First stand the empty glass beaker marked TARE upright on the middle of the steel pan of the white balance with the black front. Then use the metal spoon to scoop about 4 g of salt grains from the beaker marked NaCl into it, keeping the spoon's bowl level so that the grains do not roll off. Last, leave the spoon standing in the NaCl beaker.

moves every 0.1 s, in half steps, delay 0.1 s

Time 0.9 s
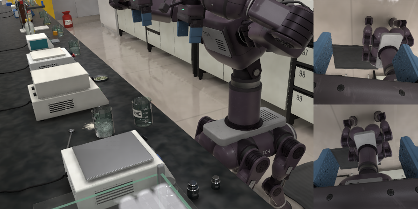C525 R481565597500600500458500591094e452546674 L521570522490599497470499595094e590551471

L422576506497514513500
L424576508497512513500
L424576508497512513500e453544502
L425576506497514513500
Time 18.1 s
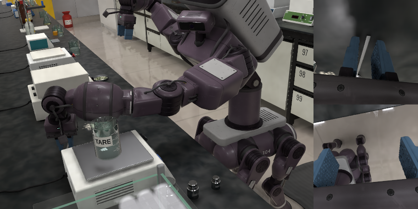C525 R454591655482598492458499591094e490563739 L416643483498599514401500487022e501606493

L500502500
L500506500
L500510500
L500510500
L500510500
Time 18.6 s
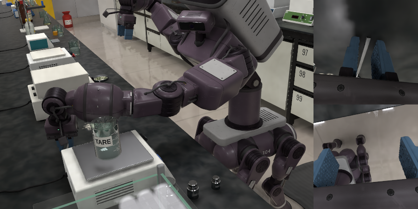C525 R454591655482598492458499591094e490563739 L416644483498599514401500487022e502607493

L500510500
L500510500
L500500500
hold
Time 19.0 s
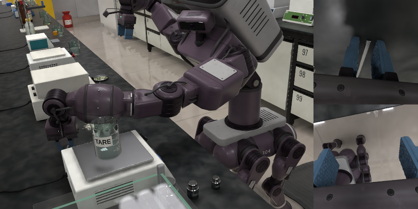C525 R454591655482598492458499591094e490563739 L416645483498599513401500487022e501608494

hold
hold
hold
hold
L500500500500500500478
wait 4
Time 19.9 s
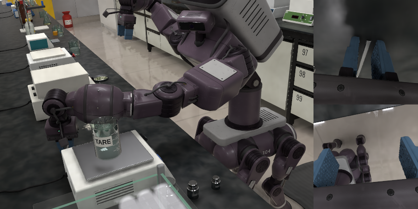C525 R454591655482598492458500591094e490563739 L416645483498599513401500487022e502608493

hold
hold
hold
L502470499
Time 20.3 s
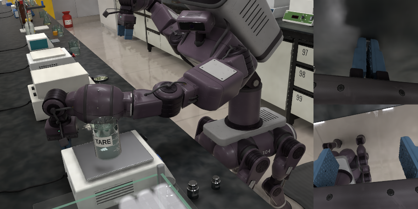C525 R454591655482598492458499591094e490563739 L416645483498599513401500487005e502608493

L502438499
L500410500
L501400502
L504396500495502499500
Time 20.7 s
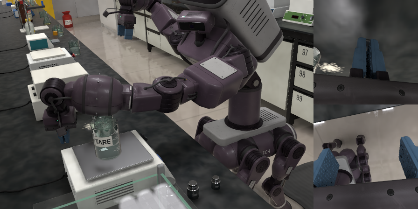C525 R454591655482598492458499591094e490563739 L416630483498599513401499487005e500599495

L511400498487504498500
L520418498478506499500
L529438497468506497500e524466477
L530454496466508497500e528472472
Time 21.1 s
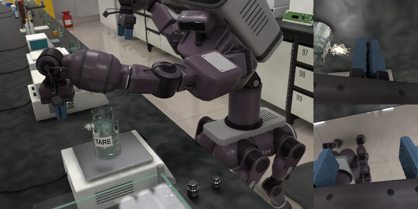C525 R454591655482598492458500591094e490563739 L420611483499600501400499490005e502589493

L532458500466510497500e529470474
L532462503464508498500e534466476
L533462504465508499500e534460478
L533464509465508499500e533458481
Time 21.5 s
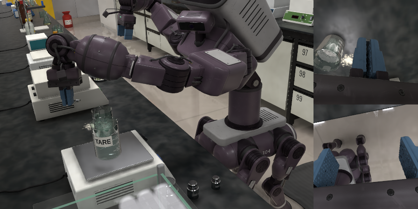C525 R454591655482598492458500591094e490563739 L426603483500597477400499496005e507584489

L531466510465508499500e529456486
L532468512465508499500e528460488
L534470515466508501500e528466488
L536474518464508502500
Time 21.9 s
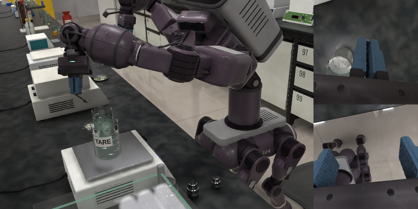C525 R454591655482598492458500591094e490563739 L434594486498586449400499504005e516573485

L535478521464508502500
L533482520469508502500
L530484520473508502500
L522488515479506500500e512484497
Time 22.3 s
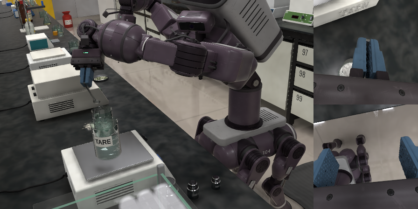C525 R454591655482598492458500591094e490563739 L441590490492571430401499511005e520570483

L515494510487502501500e507486500
L505496504494500501500e504488502
Le501494502
hold
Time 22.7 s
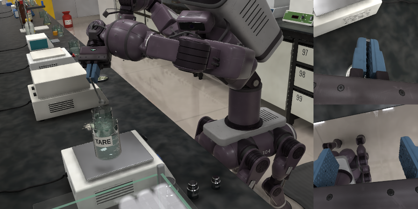C525 R454591655482598492458499591094e490563739 L444589492490564424401500512005e521568483

L500500500
L501504502497500499500
L502522511489500502500
L500544521480500502500e490504506
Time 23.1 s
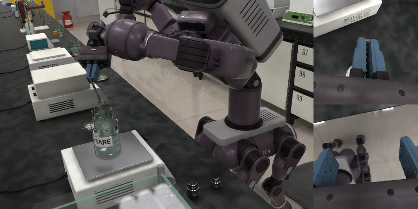C525 R454591655482598492458499591094e490563739 L444589492490564424401500512005e521568483

L500560528476500502500e483496514
L501560530474500503500e477494520
L502552524479500503500e479496519
L500546516488500503500e481500515
